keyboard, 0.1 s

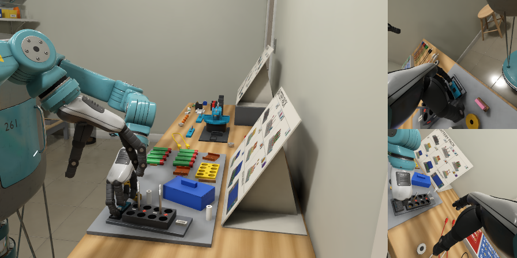R -151 245 568, 0 100 0, 98 0 21, 96, tips 15 -12 123, 21 106 124, 4 106 125. L -155 410 742, 9 99 7, 30 -10 95, 39, tips 15 -10 118, 15 -85 120, 6 -44 74. Camera 442, 1 28 96, 100 -2 0

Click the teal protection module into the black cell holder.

L> f2 s1 x13 thumb 0 0 -3 index 0 0 -4
